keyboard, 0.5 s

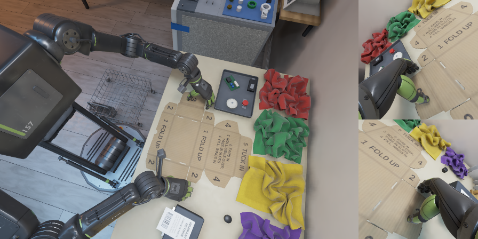R -25 794 41, -13 98 12, 97 16 -20, 80, tips 15 -2 124, 21 96 125, 4 90 124, -12 98 121, -28 97 106. L 79 793 401, -18 98 -5, -92 -15 36, 82, tips 15 2 124, 21 -96 125, 4 -95 125, -12 -96 122, -28 -95 107. Base. Camera 1615, -1 93 37, 100 1 0

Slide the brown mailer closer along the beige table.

R> a29 r1 w6 z10 middle 0 5 -1 L> a30 f1 w6 middle 0 -1 0
